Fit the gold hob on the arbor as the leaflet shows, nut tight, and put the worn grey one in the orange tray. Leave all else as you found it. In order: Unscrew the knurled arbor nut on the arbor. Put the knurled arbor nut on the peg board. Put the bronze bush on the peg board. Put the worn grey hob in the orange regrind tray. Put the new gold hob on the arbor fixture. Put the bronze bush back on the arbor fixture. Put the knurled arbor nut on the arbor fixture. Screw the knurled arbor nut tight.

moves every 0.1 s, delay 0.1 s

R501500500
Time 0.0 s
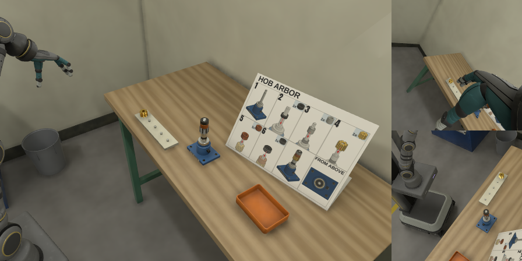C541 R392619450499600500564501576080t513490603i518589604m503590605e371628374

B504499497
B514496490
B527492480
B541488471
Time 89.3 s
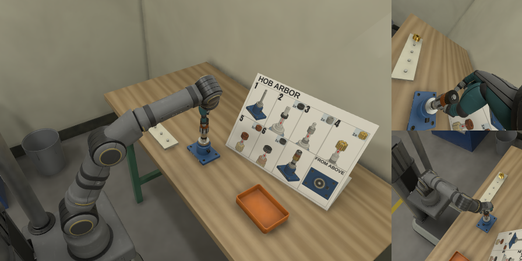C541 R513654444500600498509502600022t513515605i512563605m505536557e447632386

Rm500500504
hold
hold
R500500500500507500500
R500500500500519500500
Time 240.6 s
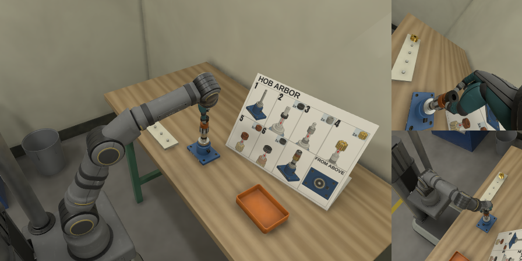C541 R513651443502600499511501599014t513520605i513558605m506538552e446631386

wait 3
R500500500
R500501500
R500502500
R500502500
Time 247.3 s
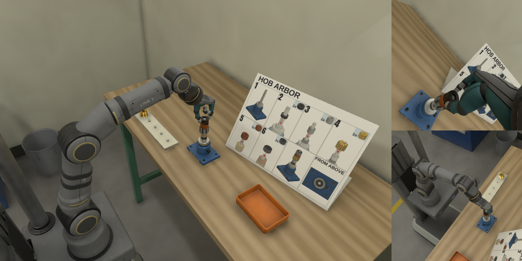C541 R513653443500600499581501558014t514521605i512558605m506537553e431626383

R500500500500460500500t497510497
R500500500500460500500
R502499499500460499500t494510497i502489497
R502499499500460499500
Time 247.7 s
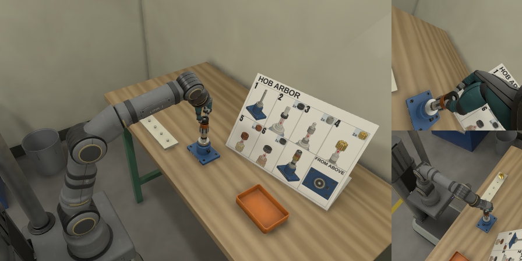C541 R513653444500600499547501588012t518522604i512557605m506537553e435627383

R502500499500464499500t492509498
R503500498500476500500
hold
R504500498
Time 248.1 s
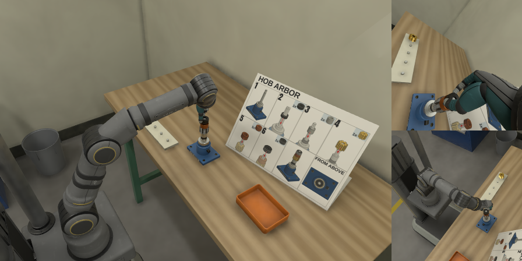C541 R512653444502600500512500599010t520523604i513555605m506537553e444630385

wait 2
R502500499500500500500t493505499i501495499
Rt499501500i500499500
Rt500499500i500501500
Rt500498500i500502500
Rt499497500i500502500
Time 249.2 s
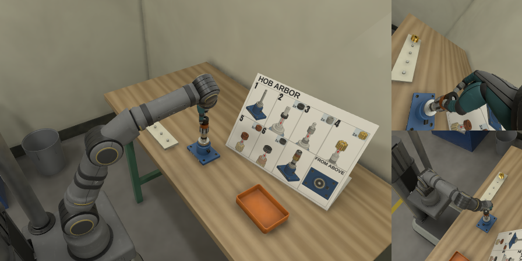C541 R512653444501600500510500599016t520519604i513558605m506537553e445631385

Rt496498500i500501500m500499505
Rt495499500i500501500
Rt495499500i500502500m500500505
Rm500500505
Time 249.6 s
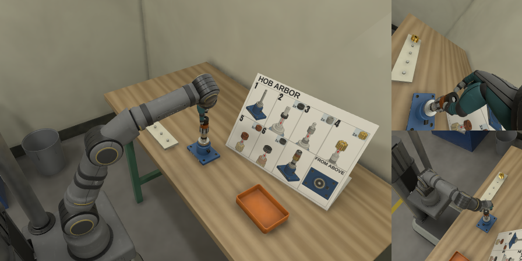C541 R512653444501600500510500599019t516517604i513561605m506536557e445631385

Rt498500500
Rm499500503
Rt499500500
hold
R501500500500505500500
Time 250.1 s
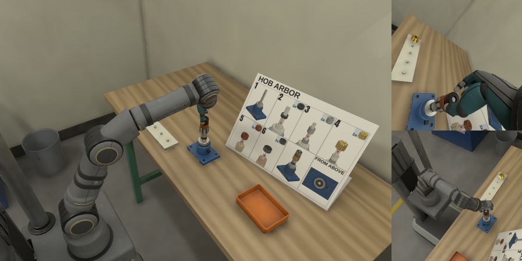C541 R512653444501600500510500599020t513517604i513562605m505537562e445631385

R501500499500517500500
R500500498500529500500
R499499498500537500500
R499499498501539500500
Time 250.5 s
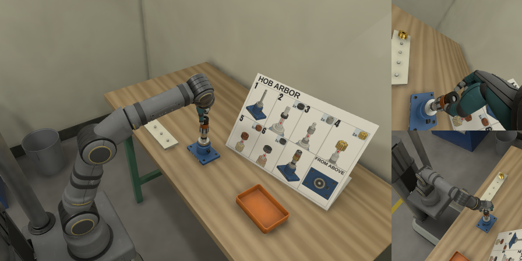C541 R512653444501600499530500595020t513517604i513562605m505537562e441629384

R500499498501540500500
R500500499501539500500
R500500499500540500500
R499500499500539500500
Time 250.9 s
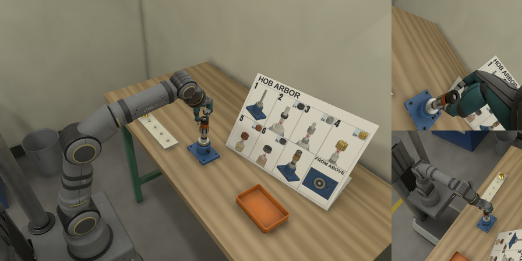C541 R512653443500600500570500572020t513517604i513563605m505537562e432626382

R500499499500535500500
R500499499501523500500i499498500
hold
R501499499500503500500i499497500
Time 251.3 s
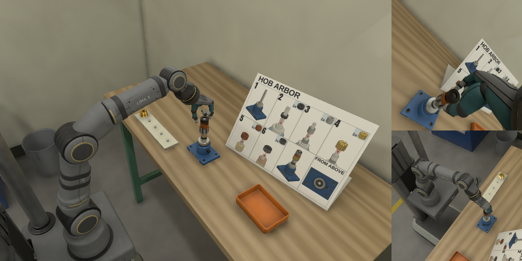C541 R512653443500600500591500542021t513517604i513564605m505537562e429625382

Ri500496500
R501500499
R501500499i500496500
Ri500496500
Ri500495500
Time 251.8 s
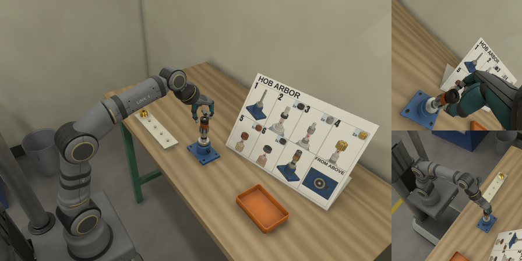C541 R512653443500600500591500541020t513517604i512563606m505537562e429625382

hold
Ri500495499
hold
Rt499504500i500496499
Ri500498500
Rt500505500
Rt500504500i500499500
R501500500t500504500
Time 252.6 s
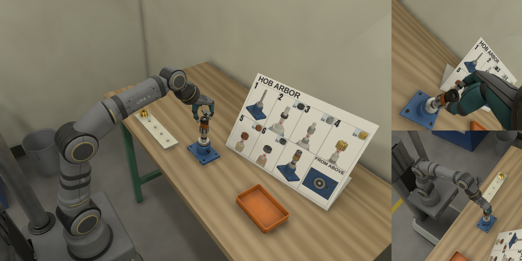C541 R512653443500600500591500541016t513521604i513563606m505537562e429625382

Rt500504500
Rt500504500
Rt500500499i500496500
Rt501504499i501492499m500500499
Rt501508498i501488498m501500497
hold
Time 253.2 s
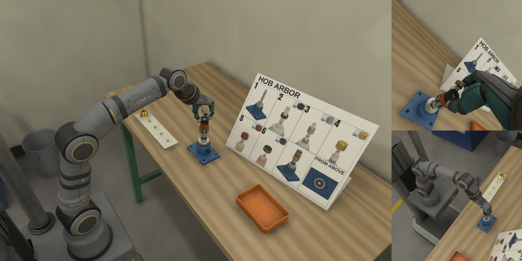C541 R512653443500600500591500541013t513523604i513562606m505537562e429625382

Rt501509498i501489498m500500497
Rm500500497
hold
Rm500500497
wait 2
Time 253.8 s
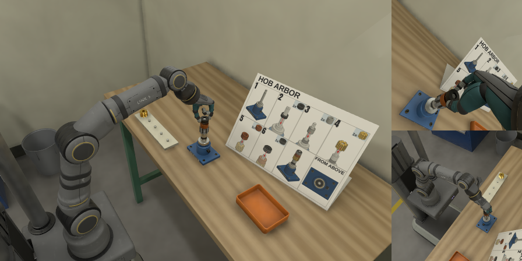C541 R513653443500600500591500541012t513524604i513561606m505537556e429625382

Rm500500498
hold
hold
Rm500501499
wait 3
R500500499500499500500
R500500500500495500500
R500500500500490500500
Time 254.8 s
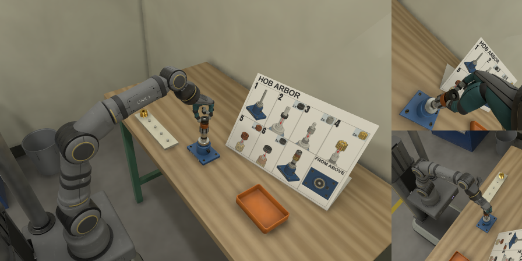C541 R513653443500600500591500542012t513524604i513561606m505538553e429625382

R500499500500487500500
R500499500500486500500
R500500500500486500500
R500500500500486500500
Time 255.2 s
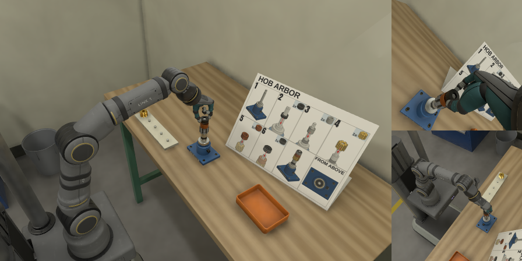C541 R513653443500600500585500552012t514524604i512561606m505538553e430625382

R500500500500486500500
R500500500500486500500t498508498
R500500500500486500500
R500499500500486500500
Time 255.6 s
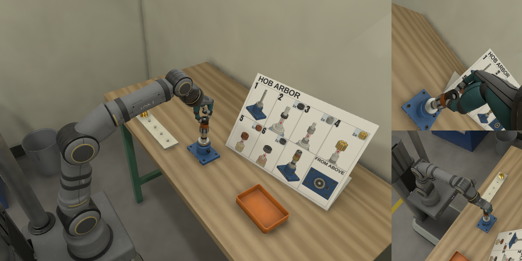C541 R513653443501600500576500565012t515525604i512561606m505538553e430626381

R501499499500486500500
R501500500500503500500
hold
Rt496508498
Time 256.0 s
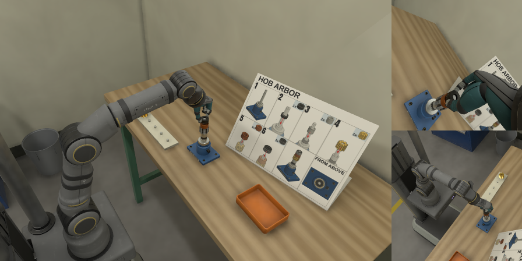C541 R512653443501600500566500575012t515525604i513560606m505538553e432626382

R501500499
hold
R501500500t499505499i501494499
Rt500501500i500499500
Rt500499500i500501500
Rt500499500i500502500
Rt500498500i500502500
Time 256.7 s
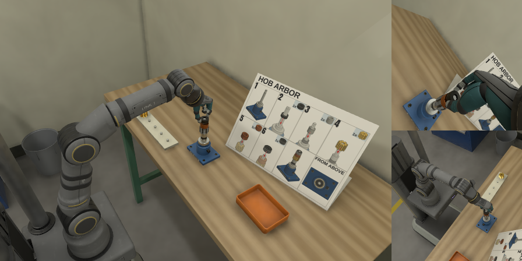C541 R512653444501600499572500570014t513523605i513562606m505538553e431626382

Rt500498500i500503500
Rt500497500
Rt500497500i500501500
Rt500496500i500499500m500499504
Ri500498500m500500505
Rm500500505
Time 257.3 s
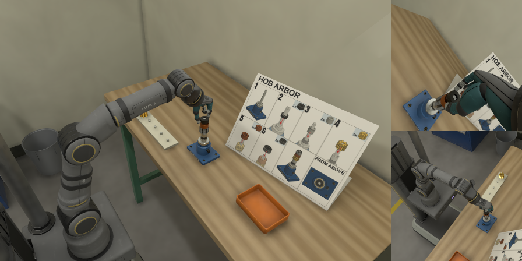C541 R512653444501600499572500570019t513519605i513564606m505537555e431626382

Rm500500505
Rm500500504
Rm500499503
Rm500500502
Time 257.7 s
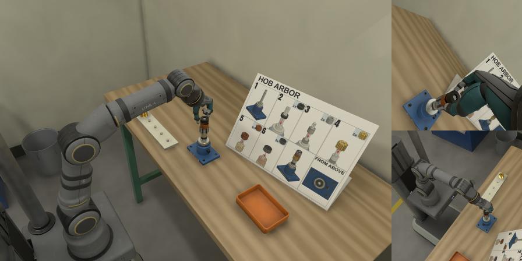C541 R512653444501600499572500570020t513517605i513562606m505537561e431626382

hold
R501500499500505500500
R501500499500516500500
R500500498500528501500
R500499499500531500500
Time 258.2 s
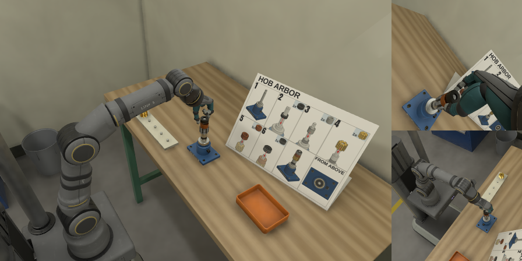C541 R512653443500600499578500562020t513517605i513563606m505537562e431626382

R500499498500523500500
hold
Ri500498499
R501500499
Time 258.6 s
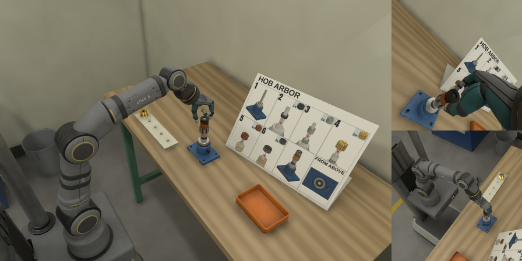C541 R512653443500600500591500541020t513517605i513564606m505537562e429625382

Ri500497499
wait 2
Rt500505500i499500500
Ri500501500
Rt500505500
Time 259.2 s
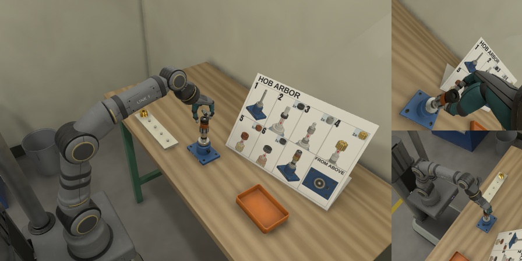C541 R512653443500600499591500541018t513519605i513563605m505537562e429625382

Rt499505500
Rt499505500
hold
Rt500502499i500498500
Rt501509497i501490499m500500499
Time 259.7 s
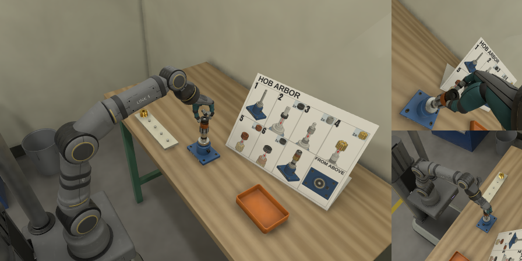C541 R512653443500600499591500541012t513525604i513563605m505537562e429625382

Rt502517494i502483497m500500497
Rt502520492i502480495
Rm500500497
Rt502520493i502480495m500500497
hold
Rm500500497
hold
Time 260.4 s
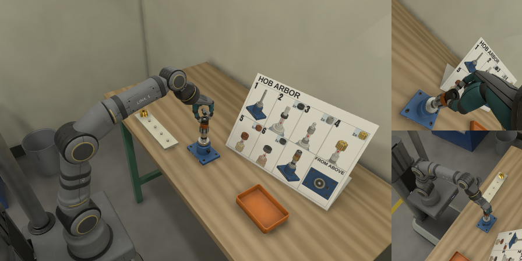C541 R512653443500600499591500541011t512526604i513562605m505537557e429625382

hold
Rm500500498
hold
hold
Rm500501498
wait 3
R500500500500498500500
R500500500500494500500
